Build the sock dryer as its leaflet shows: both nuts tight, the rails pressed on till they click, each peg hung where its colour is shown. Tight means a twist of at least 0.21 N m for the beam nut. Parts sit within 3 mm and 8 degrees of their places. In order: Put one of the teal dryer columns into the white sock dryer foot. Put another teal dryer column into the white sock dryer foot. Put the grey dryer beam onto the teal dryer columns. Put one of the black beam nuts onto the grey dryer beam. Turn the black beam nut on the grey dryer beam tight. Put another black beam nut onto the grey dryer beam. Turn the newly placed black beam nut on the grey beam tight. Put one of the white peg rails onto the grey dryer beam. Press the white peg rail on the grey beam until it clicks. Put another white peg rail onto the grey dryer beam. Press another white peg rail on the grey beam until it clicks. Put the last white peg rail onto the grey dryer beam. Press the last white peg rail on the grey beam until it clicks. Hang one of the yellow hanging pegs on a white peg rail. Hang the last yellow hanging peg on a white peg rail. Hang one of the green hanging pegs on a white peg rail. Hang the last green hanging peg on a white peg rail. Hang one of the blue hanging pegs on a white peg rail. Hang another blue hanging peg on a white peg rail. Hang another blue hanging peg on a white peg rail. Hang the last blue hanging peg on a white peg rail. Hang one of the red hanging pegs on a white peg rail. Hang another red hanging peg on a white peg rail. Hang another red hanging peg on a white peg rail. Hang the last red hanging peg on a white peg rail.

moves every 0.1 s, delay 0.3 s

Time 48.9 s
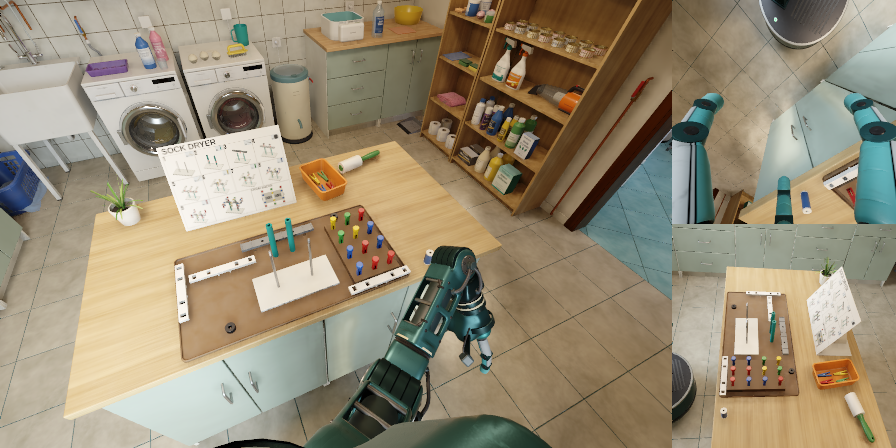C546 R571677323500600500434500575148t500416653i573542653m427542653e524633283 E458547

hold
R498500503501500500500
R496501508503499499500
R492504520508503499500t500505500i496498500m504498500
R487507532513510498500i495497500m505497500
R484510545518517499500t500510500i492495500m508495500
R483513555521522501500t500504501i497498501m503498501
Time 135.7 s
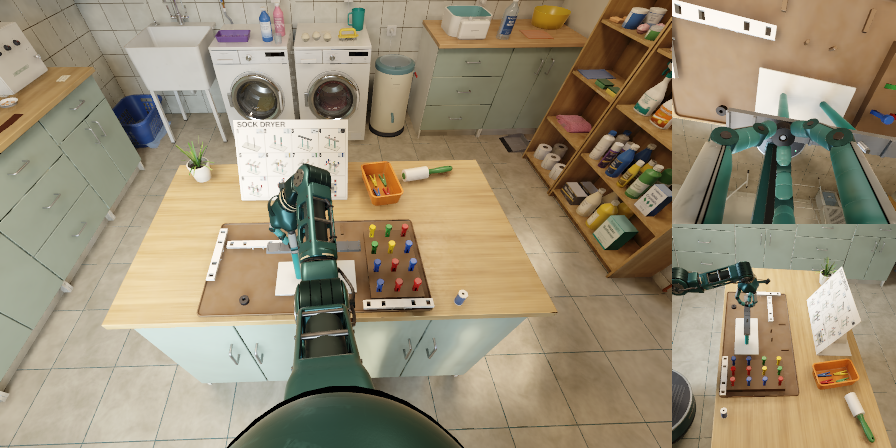C549 R475664378501600500592499460022t500481652i515509652m482510652e498621307 E505549

R500500501501518500500t500499500i501500500m499500500
Rt500498500
R500500500500497500500t500498500i501501500m499501500
R499501499499478500500t500497499i502501499m499501499
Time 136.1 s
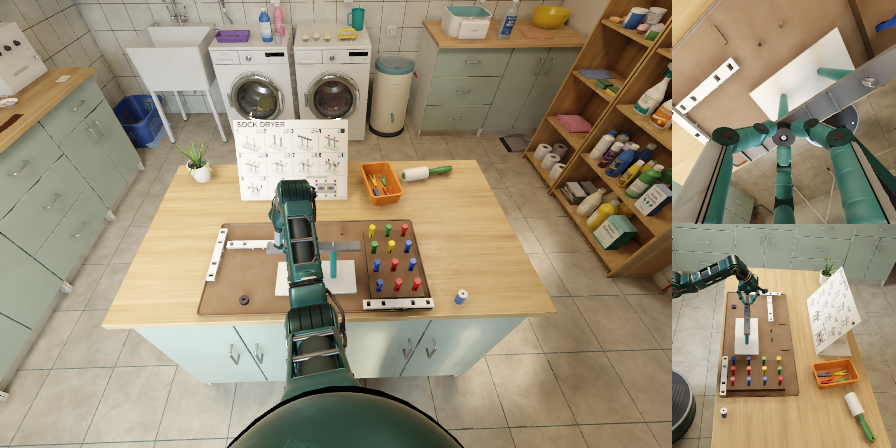C549 R475664378500600500541500409022t500481653i516509653m482511652e494628300 E505549

R499501499499457499500t500495499i505503499m496502499
R500500500500446500500t500495500i506503500m496502500
R501499501500443501500m498501500
R501499501500442501500
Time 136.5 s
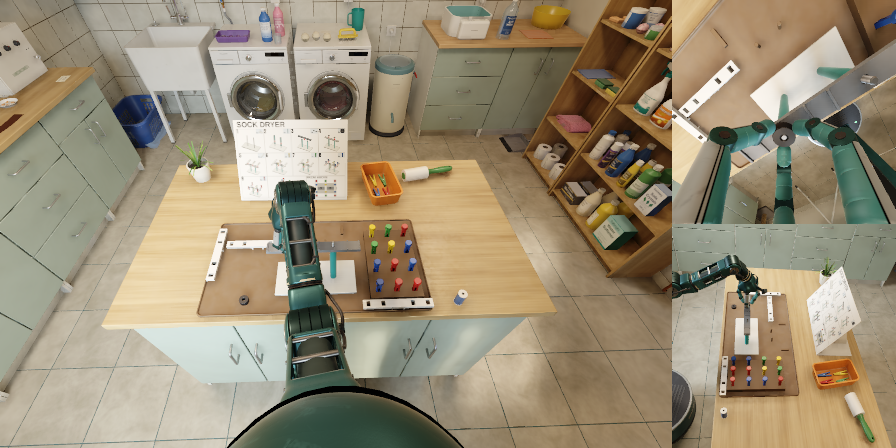C549 R475664377500600500548500412027t500479653i518510653m480512652e494627300 E505549

R500500500500442501500t500502500i498499500m501500501
R499500500500446500500t500505500i493496500m506497501
R500499501500451500500t500505500i491495500m509495501
R500499501499461500500t500505500i495497500m505497500
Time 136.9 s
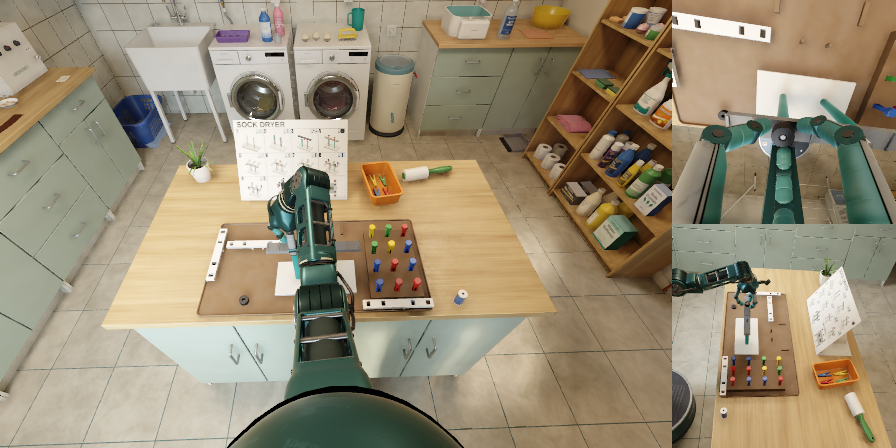C549 R475664378500600501599500484036t500474653i523513653m477513652e498616311 E505549

R500499499499477500500t500501500i496498500m506497500
R500500499500499500500t500505497i495497497m507496496
R501500500500522500500t500510496i489493494m513492493
R501500500500537500500t500514493i484491490m518490489
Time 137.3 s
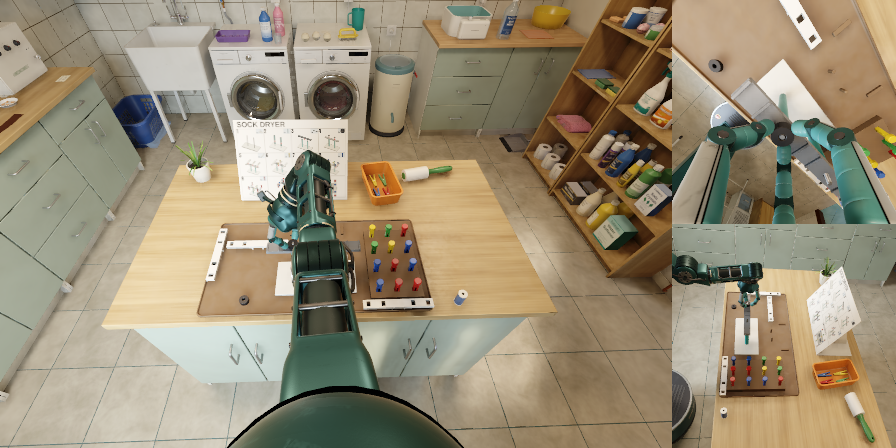C549 R475664378500600500589500546025t500478653i516509653m482511654e497600321 E505549

R500500499500547500500t500512494i487492492m515491491
R500500499500555500500t500510496i490494494m512493493
R500500499501558500500t500511496i488493494m514492493
R500500499501559500500t500512495i487492493m516491491
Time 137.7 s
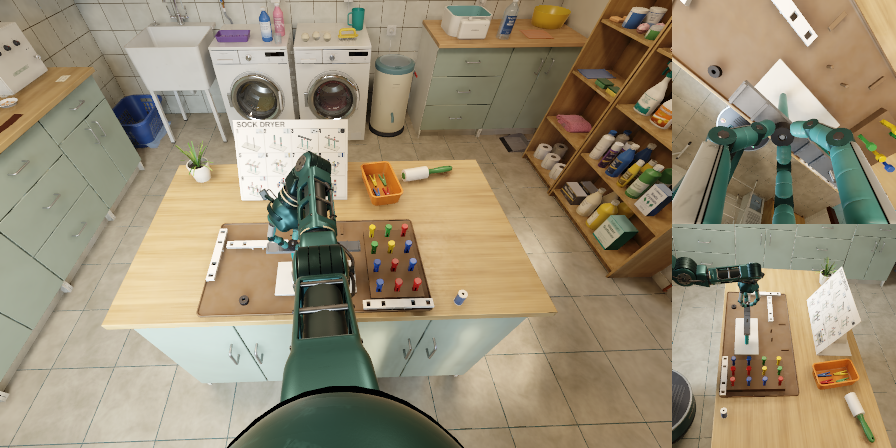C549 R475664378500600500598500522022t500479652i515509652m483510653e497609316 E505549

R500500499500559500500t500513494i486492492
R500500500500558500500t500511495i488493493m514492492
R499499501501541500500t500505498i495497497m506496497
R499499501501519500500t500499500i501500500m500500501
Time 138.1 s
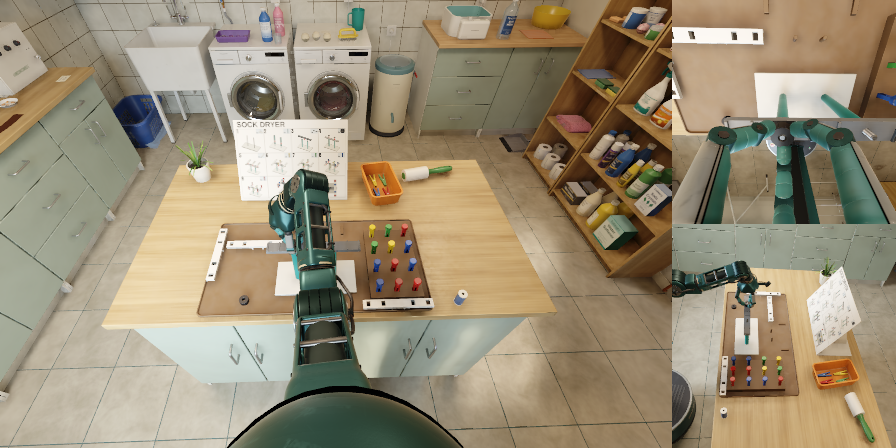C549 R475664378500600500576500435021t500480652i515509652m483510652e496626303 E505549

R499499501500506500500t500498500m499500500
Rt500498500i501501500m499501500
Rt500497500i502501500m499501499
Rt500495500i504502500m497502499
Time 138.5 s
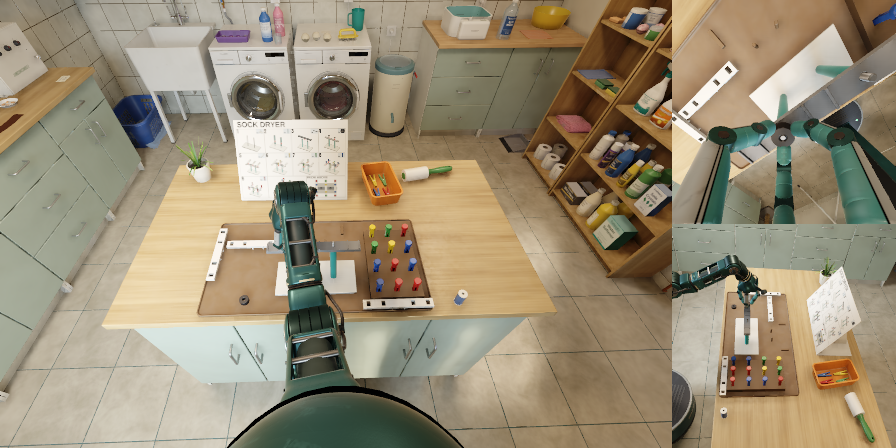C549 R475664378500600500538500407023t500479652i516509652m482510653e493628300 E505549

Rt500496500i506503500m496502499
hold
R500501499500491500500
R500501499500470500500
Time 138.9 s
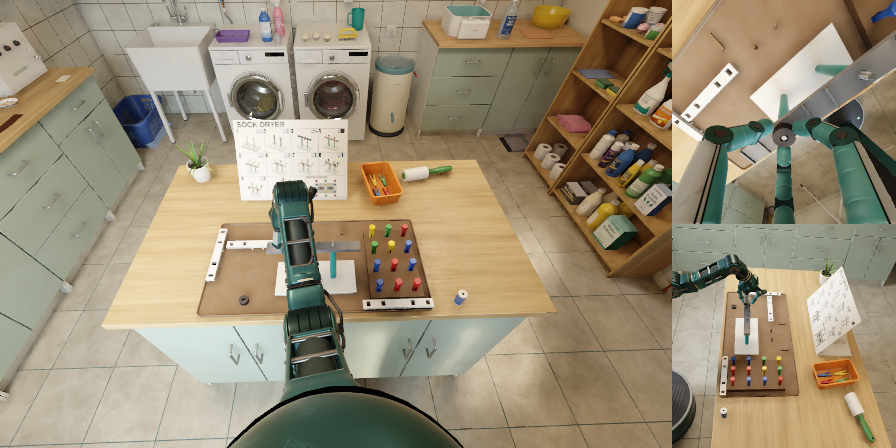C549 R475664377500600500537500407031t500475652i519511652m479512653e493628300 E505549

R500500499500451500500m501500500
R501499500500443500500
R501500501500442501500
R500500501500442501500
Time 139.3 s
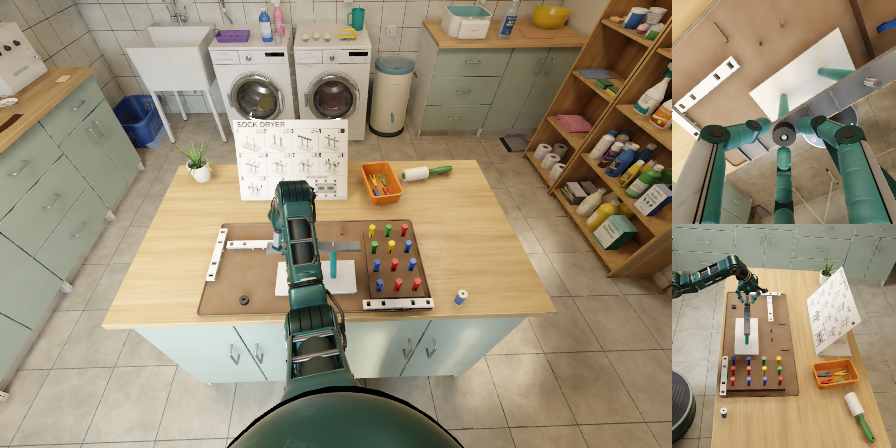C549 R474665377500600500553500415037t500473652i523513652m476514652e494627301 E505549

R500499501500443501500t500504500i497498500m503498500
R500499500500447500500t500509500i492495500m508495500
R500499500500453500500t500501499i498499499m502499499
R500499500499468500500t500505498i492496497m508495497
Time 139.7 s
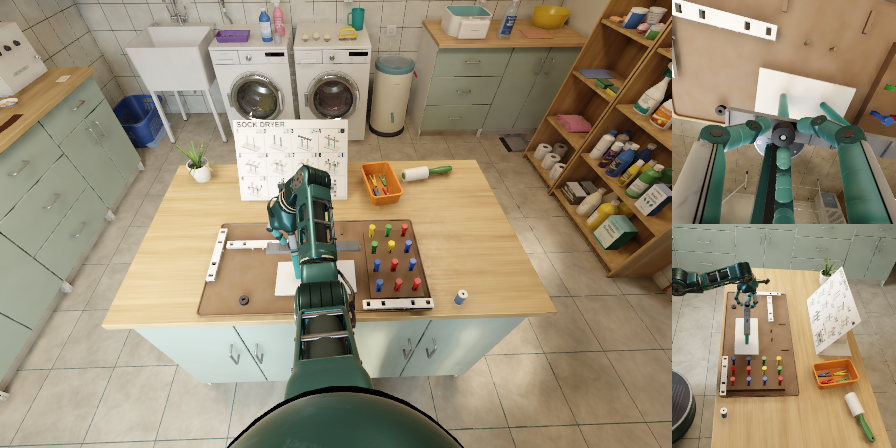C549 R474665377500600501600500492037t500473652i523513652m477513652e498615312 E505549

R500499500499486500500t500509496i489493494m512493494
R500500500500511500500t500512496i485492493m515491493
R500499500500532500500t500506498i491495496m509495496
R500499500500545500500t500506497m510494495
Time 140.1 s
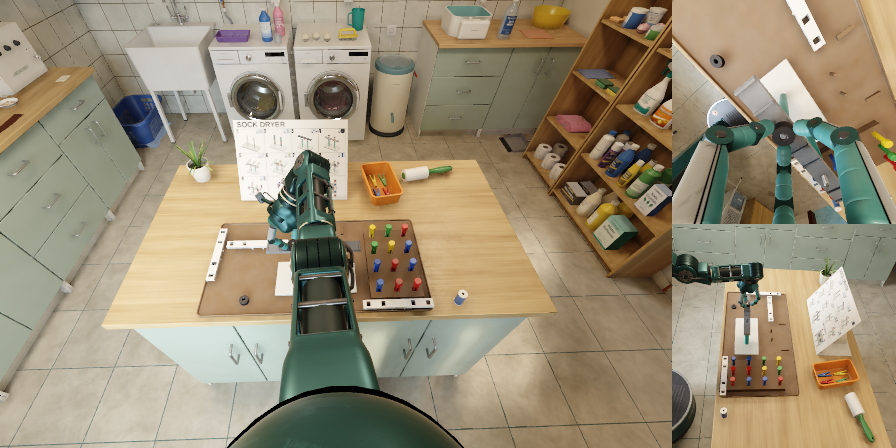C549 R475664378500600500588500547024t500479651i517510651m482510651e497601320 E505549

R500500500500553500500t500508497i490494495m512493494
R500500500501558500500t500509496i488493494m513492493
R500499499501559500500i487493493m514492492
R500499499501559500500
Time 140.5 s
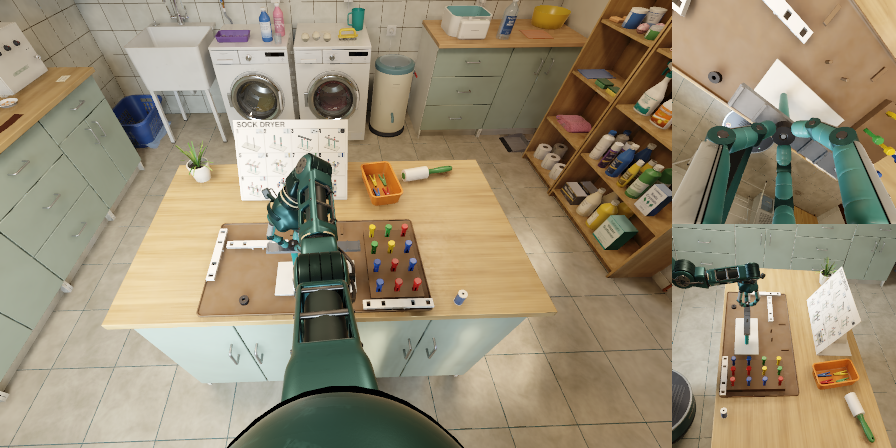C549 R475664377500600500600500502023t500480651i517510651m483510651e498616311 E505549

R500499499500559500500
R500499499500549500500t500505498i493496497m508496497
R500499500501528500500t500501500i499500500m501500500
R500499500501510500500t500499500i501500500m499500500
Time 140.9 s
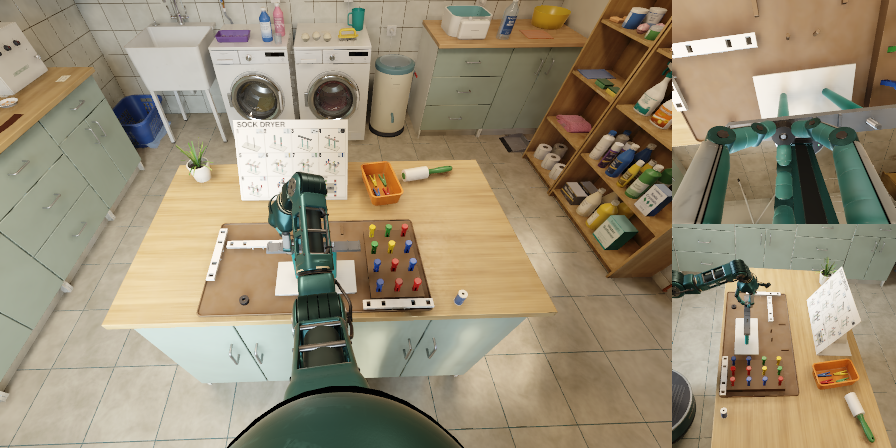C549 R475664377500600500567500426022t500480651i516509651m483510651e495627301 E505549

Rt500498500i501501500m499501500
R500501499499489500500t500498499i502501499m499501499
R500502499499467499500t500497500m498501500
R501501500500450500500i502501500m498501500
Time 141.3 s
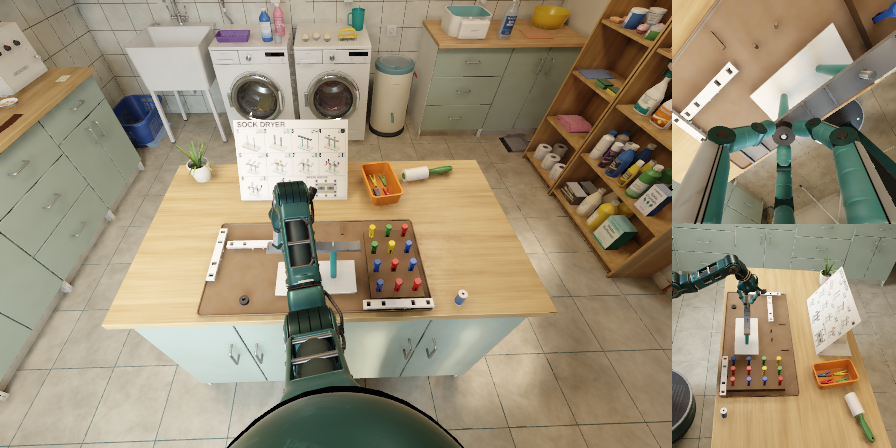C549 R475664377500600501537501407026t500479652i518510652m481511652e493628300 E505549

R501500501500444500500
R501500501500442501500i502501501m499501500
R500500501500442501500t500498501i502501501m498501500
R500499502500444501500t500503501i498499501m503498501
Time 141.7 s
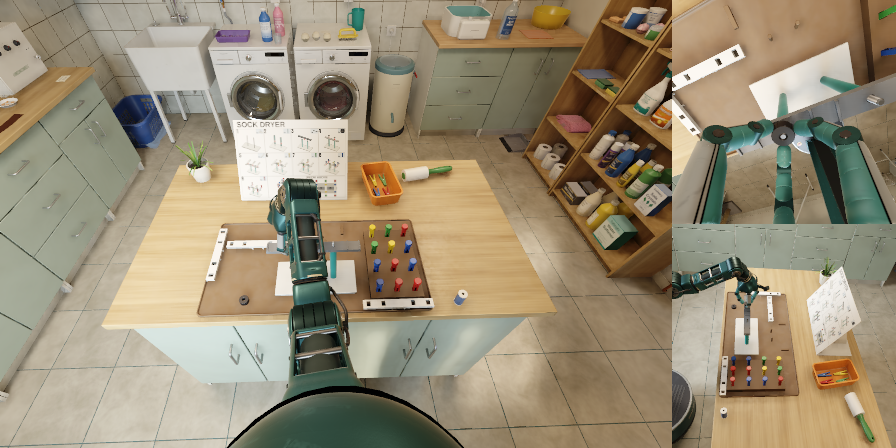C549 R475664377501600500577500437030t500476651i520511651m480512652e497624304 E505549

R499499501499448500500t500509501i493496501m505497501
R500499501499454500500t500501500i499499500m501499500
R500499500500469500500t500504498i494497497m506497497
R500500499500487500500t500508495i490494494m512493493
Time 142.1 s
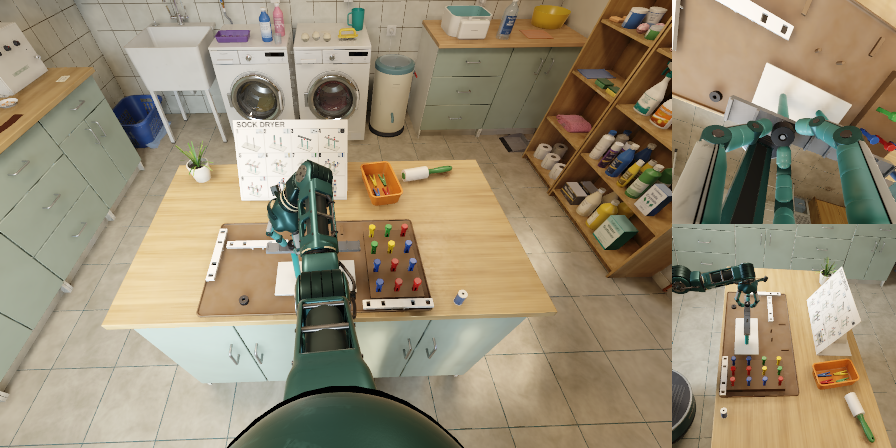C549 R475665378500600501600500504032t500476652i521512652m479512652e498614312 E505549

R500500499500511500500t500511495i488493494m513493493
R500499500500531500500t500508497i492495496m509495496
R501499500500543500500
R501499499500551500500
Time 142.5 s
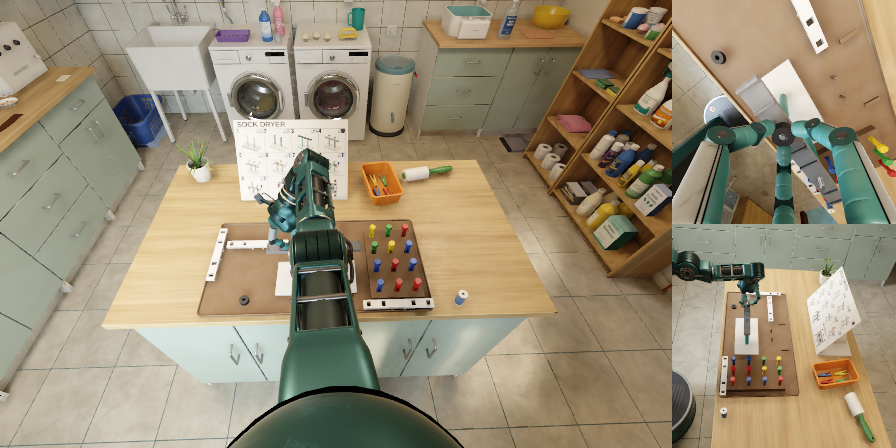C549 R475664378500600500588500547023t500479652i516509651m483510651e497603319 E505549

R500500499500557500500t500509496i491495495m511493494
R500500499501559500500t500510495i490494494m513492493
R500500499501559500500t500511495i488493494m514492493
R499500499501559500500
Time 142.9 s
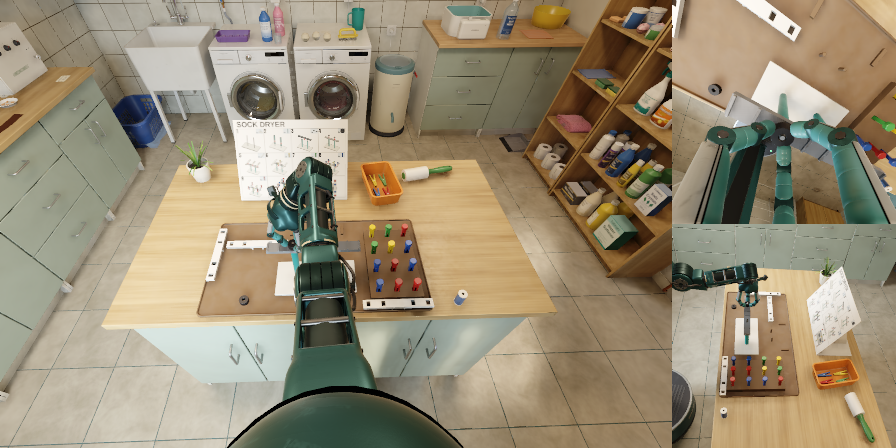C549 R475664378501600500600499494023t500479652i515509651m482510652e498615312 E505549

R499500499501550500500t500507497i493496496m508495496
R498500500501530500500t500501500i499499500m501499500
R498500500500512500500t500499500i501500500m499500500
R499500500t500498500i501501500m499501500
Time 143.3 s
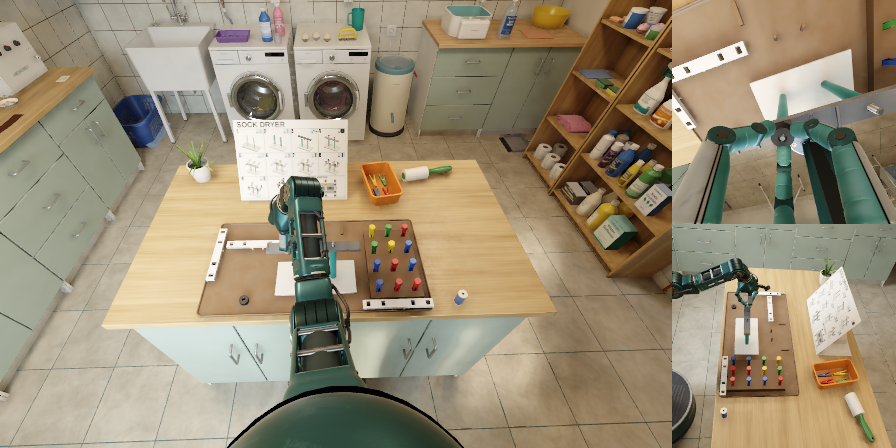C549 R475665377500600500553500415022t500480651i515509651m482510651e494628300 E505549

R499501500499491500500t500498499i501501499m499501499
R500501500499469500500t500497500i501501500m498501500
R500501499500451500500i501501499m498501500
R501500500500444500500
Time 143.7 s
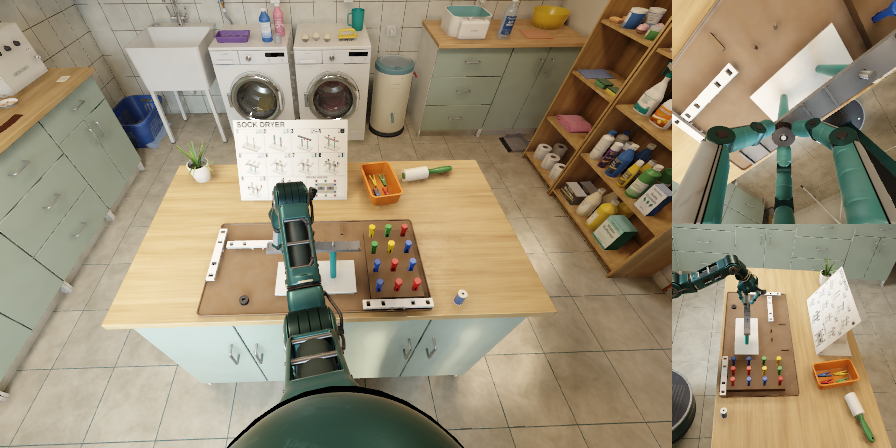C549 R474664377500600501538500407026t500478652i517510651m481511652e493628300 E505549

R501500501500442500500
R500499502500442501500i501501500
R499499501499443501500t500503501i500500502m502499501
R499499500499447500500t500508501i495497502m507496501
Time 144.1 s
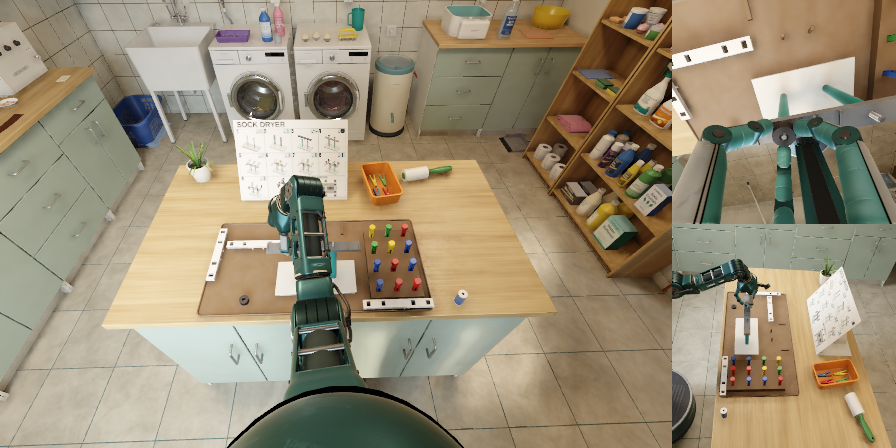C549 R475665377501600500582499443030t500476652i519511651m479512652e497624304 E505549

R500499500500453500500t500502499i499500500m503498499
R500500499500468501500t500506497i492495496m509495496
R500499499500486501500t500510495i487492493m514492492
R501499500500511500500i488493494
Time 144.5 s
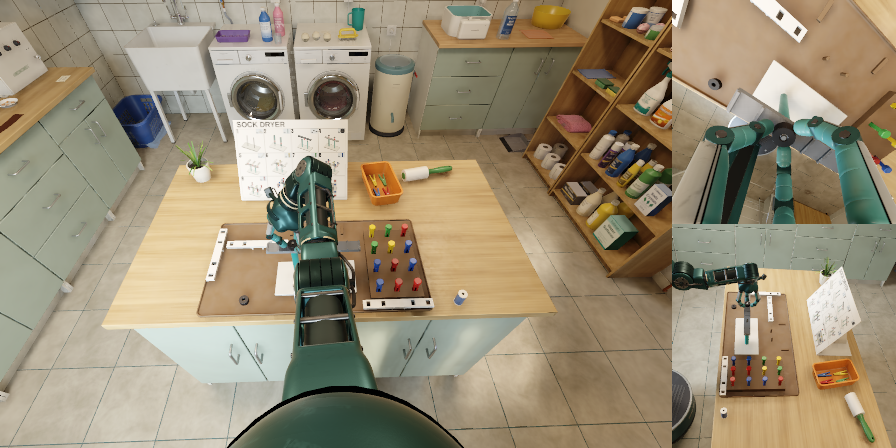C549 R474665378500600500596500529025t500480653i518510652m482511653e497605318 E505549

R501499500500532499500t500506498i491495496m510494495
R501499500500545500500
R501499500500553500500t500507497i490494495m512493494
R501499500500558500500t500509496i488493494m513492493
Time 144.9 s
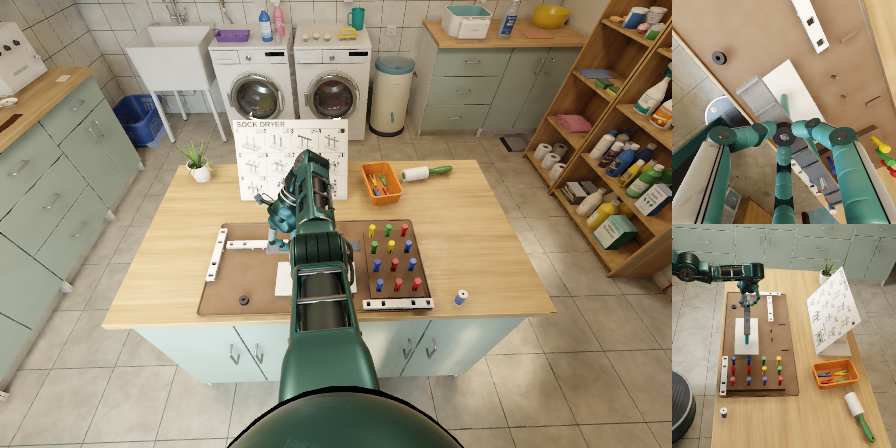C549 R474665377500600500593500536022t500481651i517510651m483510652e497608316 E505549

R501499499501559500500t500510495i486492493m515491492
R501499499501559500500
R501499499500559500500
R501499500500549500500t500505498i493496497m508495496
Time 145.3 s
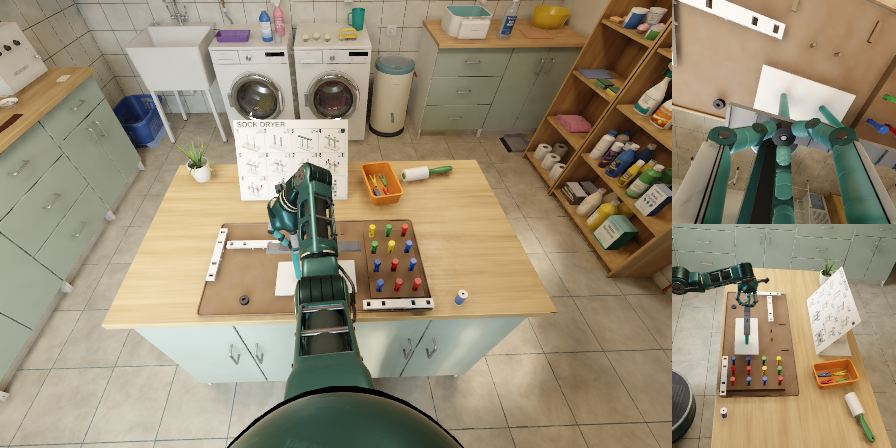C549 R475665377500600499592500461022t500481651i516510651m483510652e497623305 E505549

R500499500501528500500t500501500i499500500m501500500
R500500500501510500500t500499500i501500500m499500500
Rt500498500i501501500m499501500
Rt500497499i502501499m499501499
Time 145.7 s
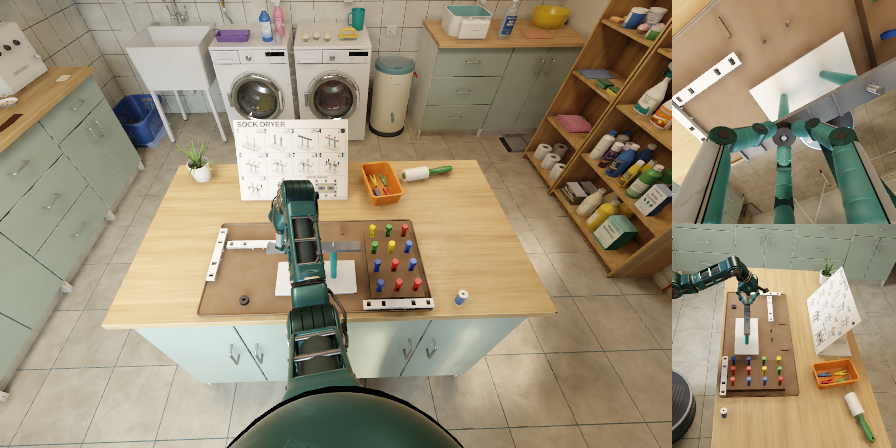C549 R475665377500600500541500409023t500481651i517510651m482510652e494628300 E505549

R500500499499500499500t500497500m499501500
R500500499t500497500i503501500m498501499
R500500499500500500500
Rt500498501i502501501m498501500
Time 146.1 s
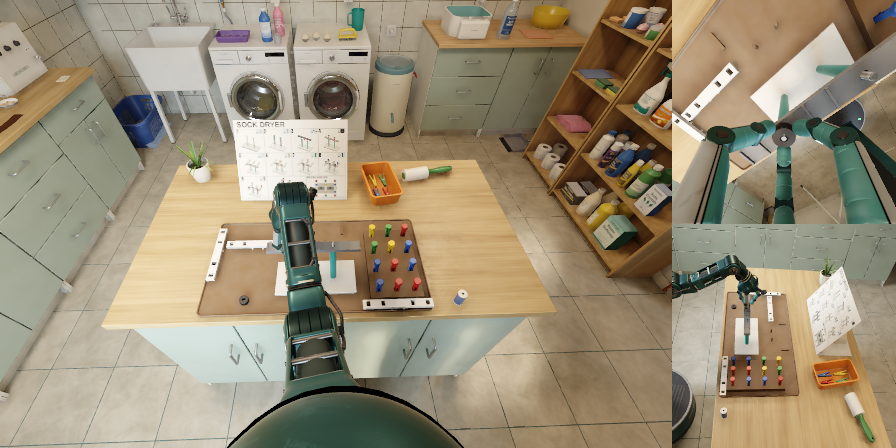C549 R475665377500600501537501407027t500479651i518511652m480512652e493628299 E505549

Rt500498501i502501501
R500500500500489500500t500498501i502501501
R500500500499468500500
R500500500499450500500t500499500
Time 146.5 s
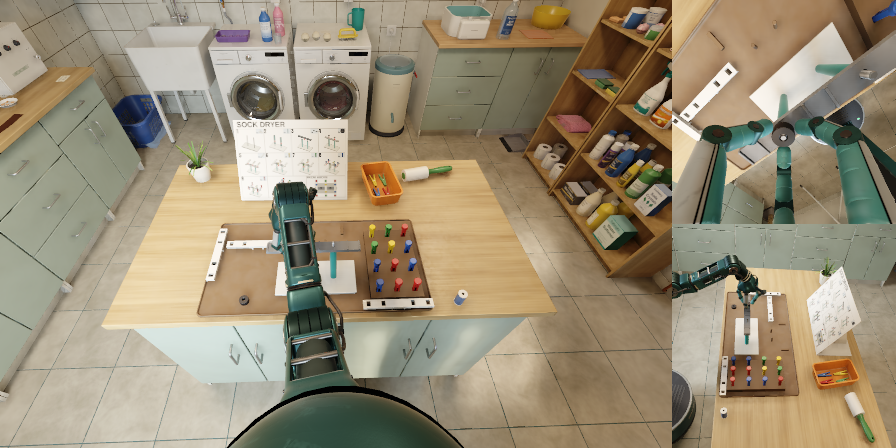C549 R475665377500600500537500407033t500475652i521512652m478513652e493628299 E505549

R501499501500443500500t500499500i501501500
R501499501500442501500m499501500
R500499501500442501500
R500499501500444501500t500505500i495497500m504498500
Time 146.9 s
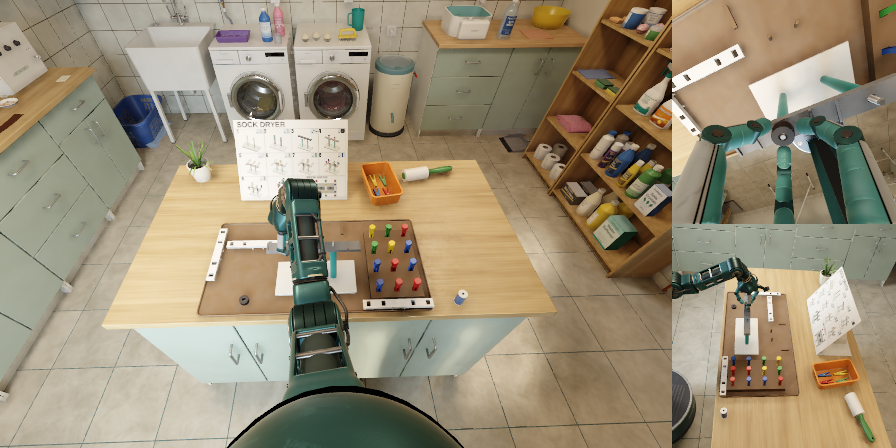C549 R475665377501600499570499429035t500474652i522513652m478513652e496626302 E505549

R499499501500449501500t500510500i491495500m509495500
R499499501500454500500t500503499i496498499m503498499
R500499500500468500500t500501500i499499500m500500501
Rt500503499i498499499m503499499
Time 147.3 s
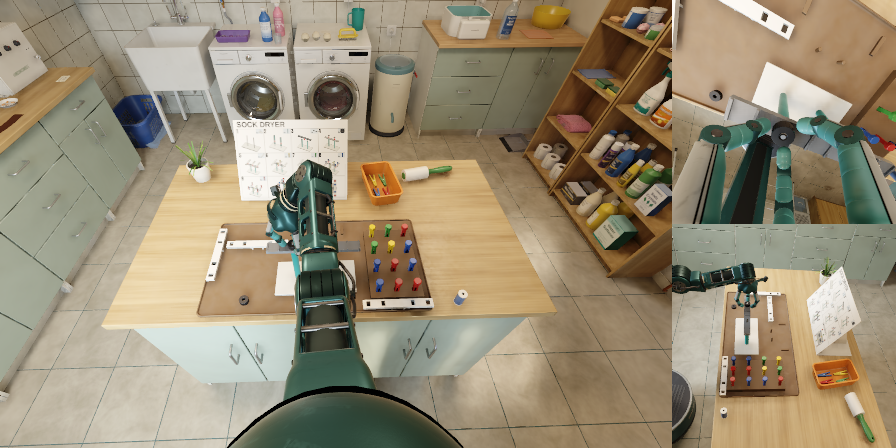C549 R475665377501600500600499504035t500474652i522513652m477513652e498614313 E505549

R501499499500512500500t500509497i491495496m510494496
R501499500500532500500t500511496i487493494m513493494
R501500500500545500500
R501500500500553500500t500512495i487493494m512493494
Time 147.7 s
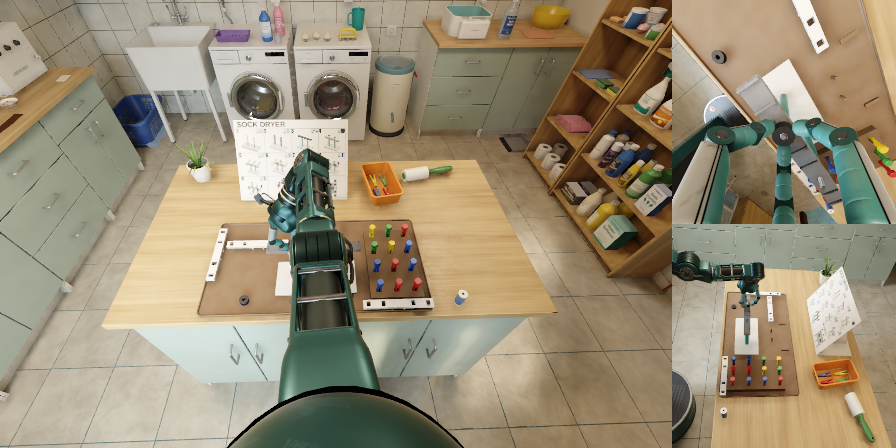C549 R475664378500600500588500547025t500479652i517510652m482510652e497604319 E505549

R501500500500558500500t500513494i487492493m514492493
R500500499500559500500t500514494i485491492m515491492
R500500499501559500500
R500500499501559500500m515491492
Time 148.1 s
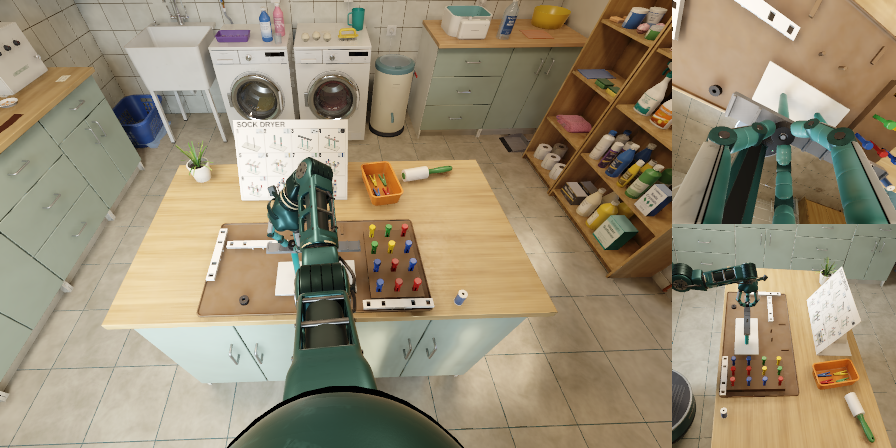C549 R475664378500600500598500481022t500480652i516509652m483510652e498620308 E505549

R499500500501549500500t500508497i492495496m509495496
R500500500500528500500t500501500i499500500m501499500
R500500500500510500500t500499500i501500500m499500500
Rt500498500i501501500m499501500
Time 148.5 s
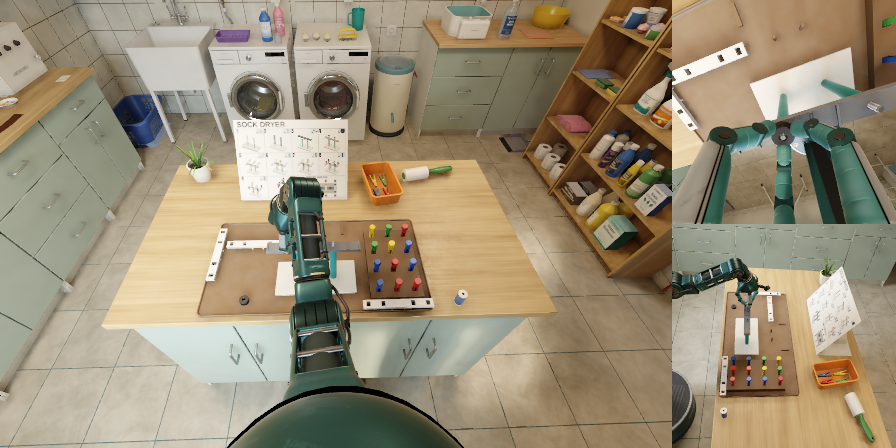C549 R475664377500600500551500414022t500480652i515509652m483510652e494628300 E505549

R499501500500489500500t500498499i502501499m499501499
R500500500500468500500t500497499m498501499
R501500500500450500500t500496500i505503500m496502500
R501500501500443500500i505503500
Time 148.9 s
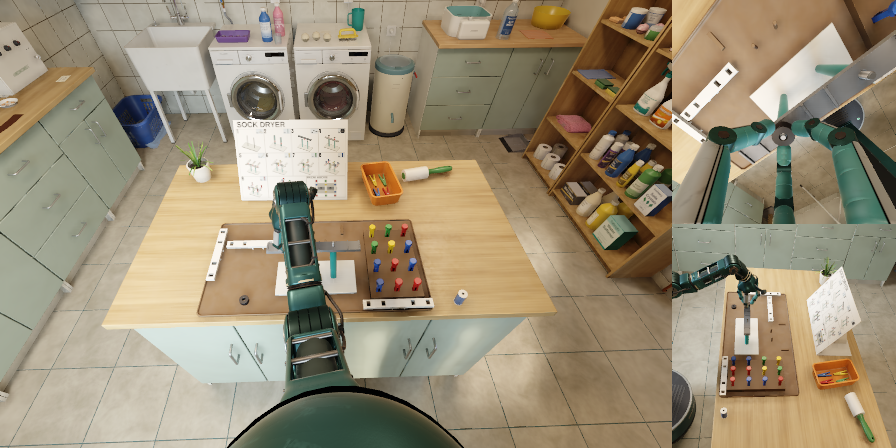C549 R475664377500600500538500408026t500478653i517510652m481511653e494628300 E505549

R500500501500442500500i504502501
R500499501500442500500t500499500
R500499500499444501500t500505500i496498500m504498500
R499499500499449501500t500510500i491495500m509495500
